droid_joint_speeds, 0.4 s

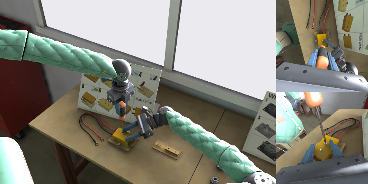R joints -65 114 60 118 164 -64 89, 581 -214 913, -39 83 -40, 91 42 0, 50. L joints 149 2 -123 101 -29 65 118, 585 -195 1070, 0 0 -100, 80 -60 0, 29. Torso joints 457. Base. Camera -182 -423 1858, 74 15 -65, 21 -98 1

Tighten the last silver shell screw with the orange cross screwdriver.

[0.00, 0.01, 0.00, -0.01, 0.00, 0.00, 0.00, 0.55, -0.17, 0.08, 0.16, 0.01, -0.23, 0.08, -0.61, 0.82, 0.000, 0.000, 0.000, 0.000]
